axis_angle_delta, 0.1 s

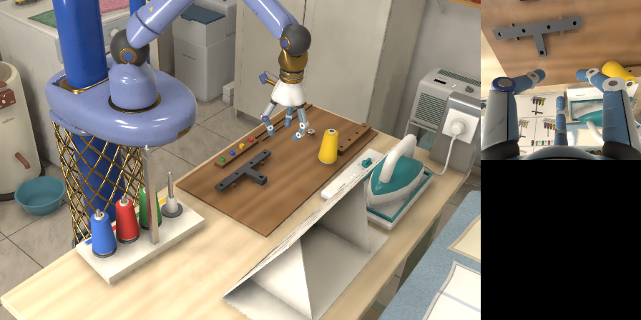R 556 77 169, 0 -1 -100, 61 79 -1, 56, tips 0 -36 146, 31 18 146, -31 18 147. Base. Camera 1142 -930 916, -47 65 -59, 79 61 4

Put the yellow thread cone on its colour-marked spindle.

position: 1.7 5.3 -0.1; rotation: 0.80 -0.59 0.13 0.4; gripper: 5.6; thumb: 0.0 0.0 0.0; index: -0.1 0.0 0.0; middle: 0.0 0.0 0.0
base: 0.0 0.0 0.0
